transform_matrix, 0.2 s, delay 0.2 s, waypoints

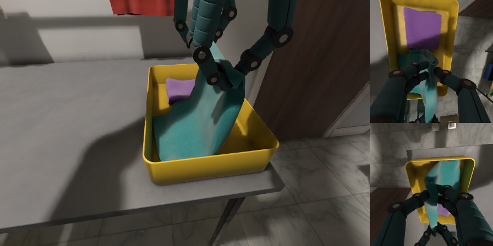R 365 -93 960, 17 -9 -98, 1 100 -9, 2, tips 0 -10 143, 12 10 145, -12 10 145. L 502 -92 960, 8 -14 -99, -1 -99 14, 6, tips 0 12 144, 12 -12 146, -12 -11 145. Base. Head -8 42. Camera 191 -12 1042, 74 -10 -67, -14 -99 0
right matrix: -0.986 0.012 0.166 0.365 -0.002 0.996 -0.087 -0.093 -0.167 -0.086 -0.982 0.960; gripper: 0.002; thumb: 0.000 -0.010 0.143; index: 0.012 0.010 0.145; middle: -0.012 0.010 0.145
left matrix: 0.997 -0.011 0.080 0.502 0.001 -0.990 -0.140 -0.092 0.080 0.140 -0.987 0.960; gripper: 0.006; thumb: 0.000 0.012 0.144; index: 0.012 -0.012 0.146; middle: -0.012 -0.011 0.145
base: 0.000 0.000 0.000
head: -0.138 0.734

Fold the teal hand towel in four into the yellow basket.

right matrix: -0.990 0.010 0.138 0.364 -0.004 0.995 -0.100 -0.109 -0.139 -0.100 -0.985 0.945; gripper: 0.000; thumb: 0.000 -0.001 0.139; index: 0.012 0.002 0.142; middle: -0.012 0.003 0.142
left matrix: 0.995 -0.012 0.094 0.503 0.001 -0.990 -0.138 -0.108 0.095 0.138 -0.986 0.946; gripper: 0.000; thumb: 0.000 0.002 0.140; index: 0.012 -0.004 0.143; middle: -0.012 -0.004 0.142
head: -0.139 0.734
